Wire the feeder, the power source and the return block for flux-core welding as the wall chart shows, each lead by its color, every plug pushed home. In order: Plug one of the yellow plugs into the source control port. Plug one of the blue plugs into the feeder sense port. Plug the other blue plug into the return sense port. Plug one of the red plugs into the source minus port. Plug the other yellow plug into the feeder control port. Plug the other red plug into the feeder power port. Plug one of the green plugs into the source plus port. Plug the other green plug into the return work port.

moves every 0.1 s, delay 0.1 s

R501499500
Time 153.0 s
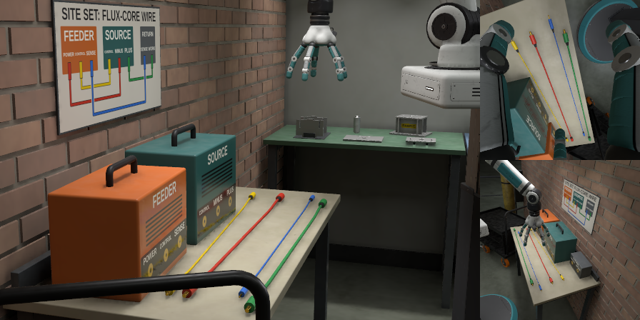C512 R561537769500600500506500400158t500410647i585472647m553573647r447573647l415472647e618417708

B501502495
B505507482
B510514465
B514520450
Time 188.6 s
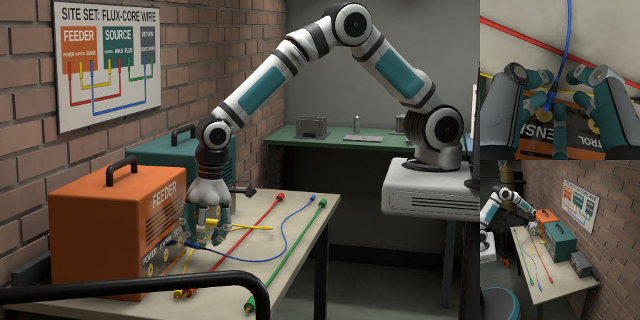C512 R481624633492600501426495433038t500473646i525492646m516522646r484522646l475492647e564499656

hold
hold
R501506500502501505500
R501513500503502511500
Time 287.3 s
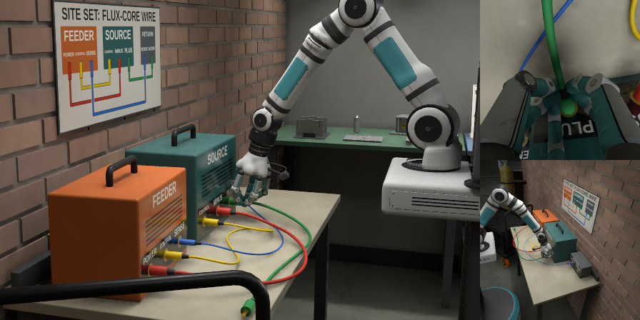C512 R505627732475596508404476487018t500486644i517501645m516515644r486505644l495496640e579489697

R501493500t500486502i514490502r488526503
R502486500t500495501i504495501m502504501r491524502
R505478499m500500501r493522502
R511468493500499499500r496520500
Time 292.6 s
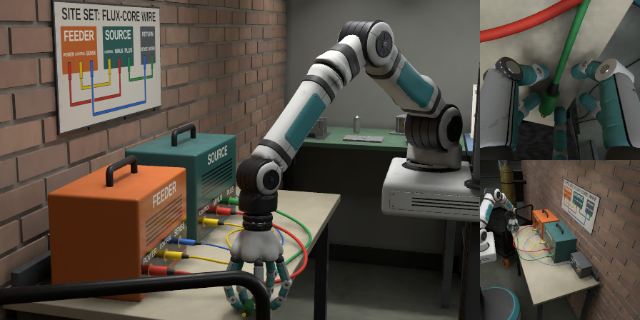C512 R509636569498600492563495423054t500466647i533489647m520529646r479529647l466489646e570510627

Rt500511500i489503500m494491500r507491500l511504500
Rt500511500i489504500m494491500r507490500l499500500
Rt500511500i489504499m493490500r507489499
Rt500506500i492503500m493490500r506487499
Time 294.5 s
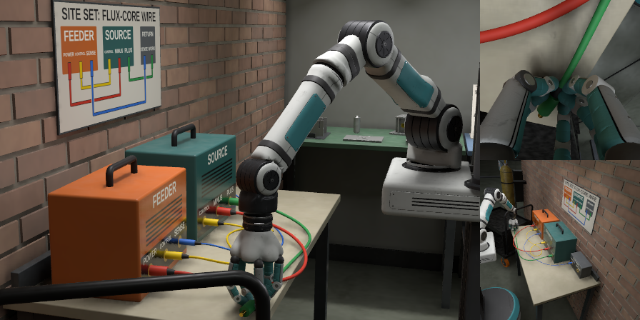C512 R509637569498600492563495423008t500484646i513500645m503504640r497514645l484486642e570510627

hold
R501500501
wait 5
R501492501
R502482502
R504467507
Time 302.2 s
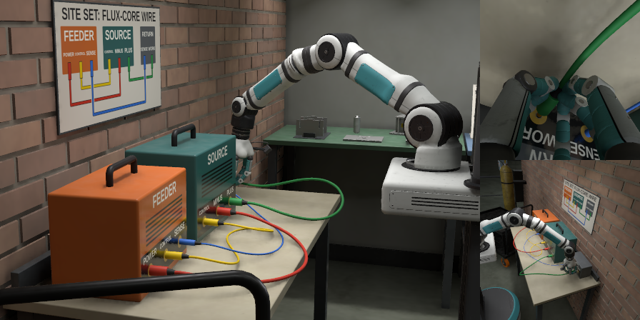C512 R495627796485599505434494426008t500484646i512500644m502504640r496514645l484486642e569518729

R498500500
R498501500
R498500500
R498499500
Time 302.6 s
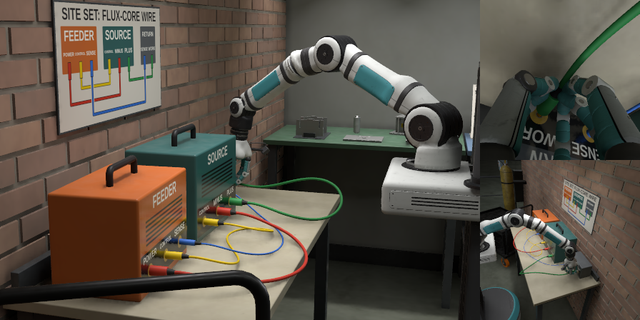C512 R494628796485599505434494426008t500484646i512500644m502504640r496514645l484486642e568520729

hold
hold
hold
hold
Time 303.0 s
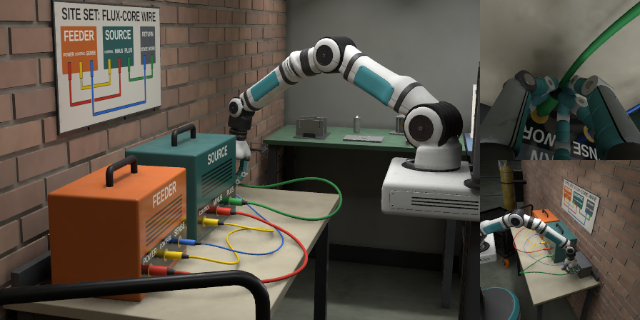C512 R493628796485599505434494426008t500484646i512500644m502504640r496514645l484486642e568520729

hold
R500497500
R500496500
R499495500
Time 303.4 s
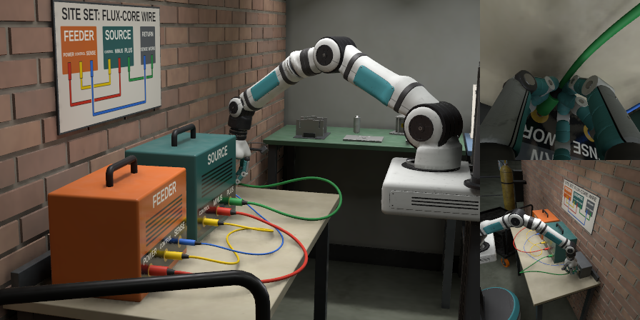C512 R493628796485599505434494426008t500484646i512500644m502504640r496514645l484486642e568520729

R498495501
R496496502
R493497502
R491497502
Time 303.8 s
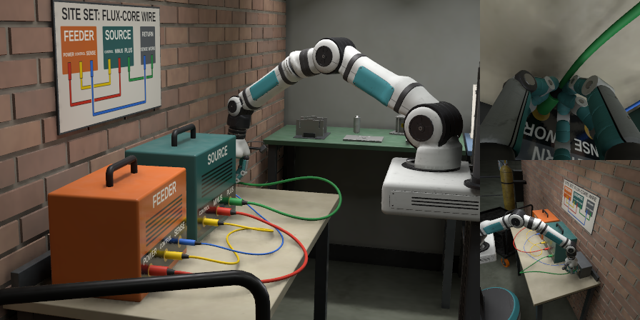C512 R492627797486599505433494426008t500484646i512500644m502504640r496514645l484486642e567521729

R492497503
R492497503501500502500
R491497503
hold
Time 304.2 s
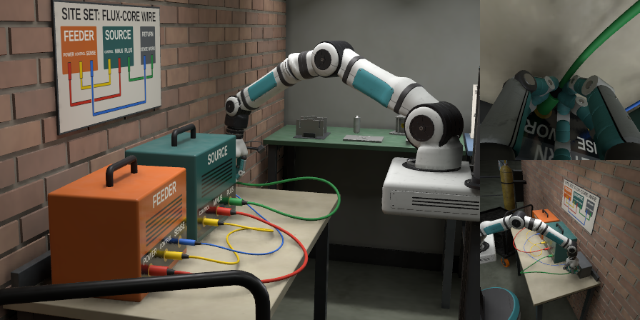C512 R491627797486599504433494426008t500484646i513500644m503504640r497514645l484486642e566523730

hold
R498497501t500528480i467507471m485479478r518469470l524518480
R501497500t500517488i479503483m493489489r510479482l516514488
R502497499t500493498i506495498m509512502r494503497l495506499
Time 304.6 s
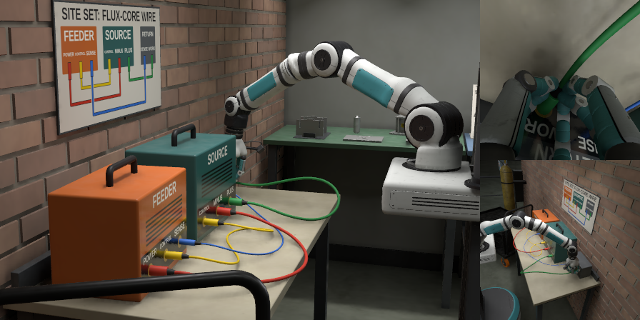C512 R490627797485599505433494426008t500484646i513500644m503504640r497514645l484485642e566524730

R503496499t500476500i526488502m521528506r482520501l479500504
R504496498t500475501i530487503m521529507r480522502l474499504
R503493498t500480502i530485503m517523506r478523503l474499504
R504485498500500500500t500492501i522488501r480520502l489500502
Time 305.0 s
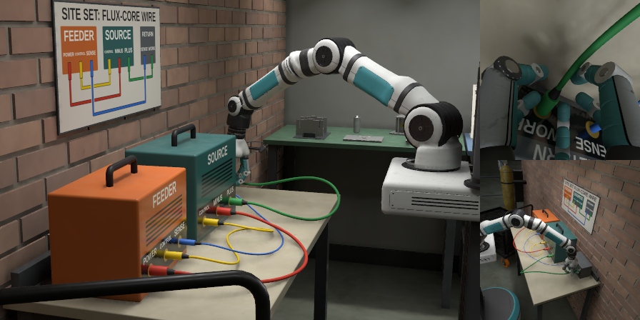C512 R492627797484599505434493425053t500461646i535492646m520528646r488527645l464486646e567521729

R507475497i514491500r481517501l498501501
R516465493500501498500i508494500r484512500
R526460488499501497500t500501500i498500501r490504500
R535462481498500496500t500501500i491504501r502495501
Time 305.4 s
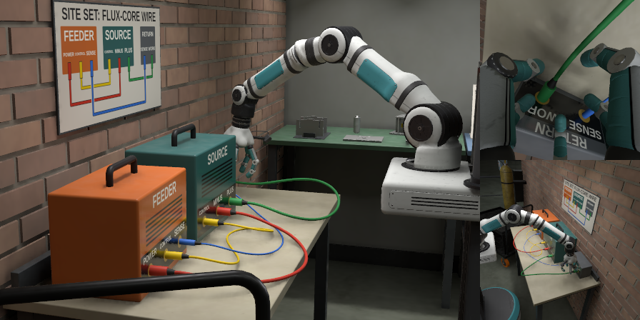C512 R497616795485599505434494425078t500456647i551481646m525535647r468544646l458487647e571513726

R540468476498500496500i490505501r507491501
R543473472499500495500i493504500r508492500
R544477470498500495500
R544479469498500495500
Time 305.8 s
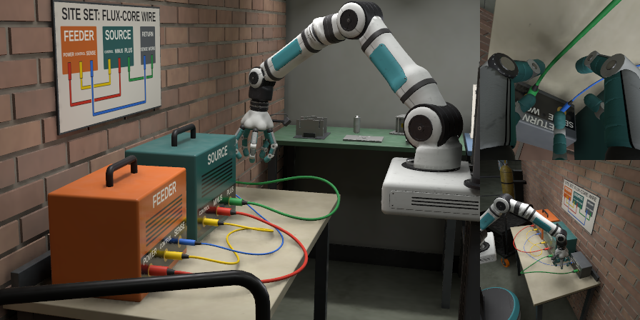C512 R514602784490599504434496425071t500457647i542486647m525535647r473536647l459487647e582497717

R545481469498500495500
R545482469498500495500
R545483469498500495500
R544485470498500496500
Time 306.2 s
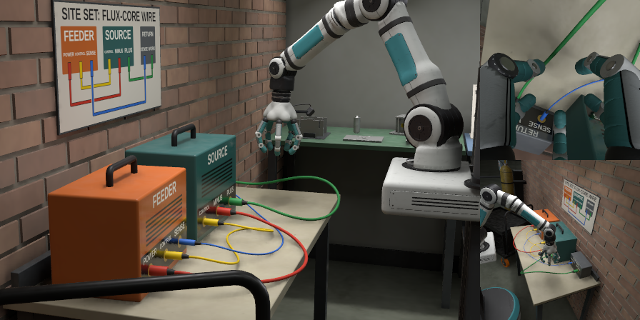C512 R533594771496600502433499426070t500457647i541487647m525535647r474535646l459487647e595485706

R541488472498500497500
R531490479499500498500
R520491487
R509495494
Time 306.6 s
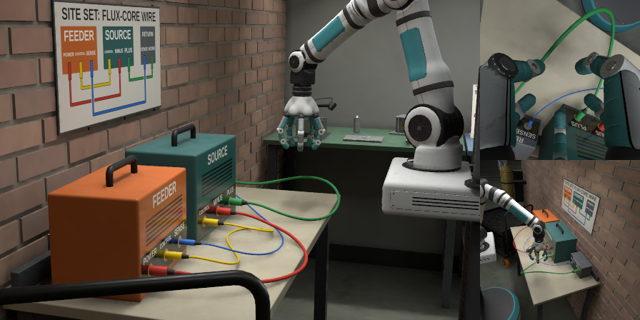C512 R549589761499600501433500426070t500457647i541487647m525535647r474535646l459487647e606478694

hold
hold
hold
hold
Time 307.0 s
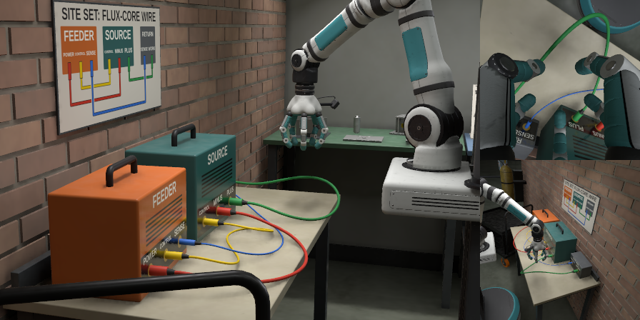C512 R550589760500600500433500426070t500457647i541487647m525535647r474535646l459487647e608477692

hold
hold
hold
hold
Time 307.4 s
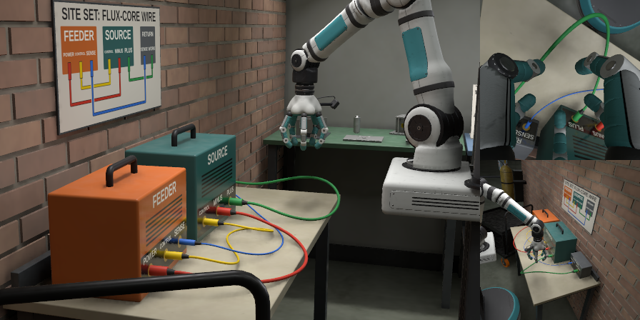C512 R550589760500600500433500426070t500457647i541487647m525535647r474535646l459487647e608477693

hold
hold
hold
hold
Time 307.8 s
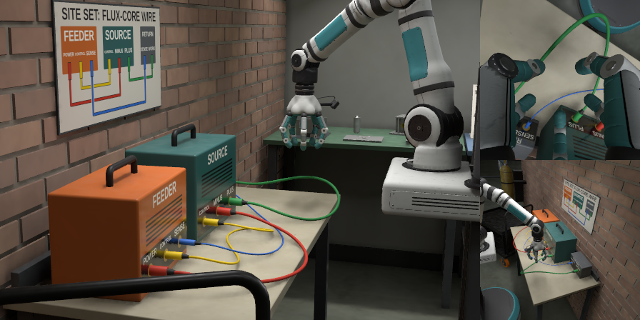C512 R550589760500600500433500426070t500457647i541487647m525535647r474535646l459487647e608477693

done
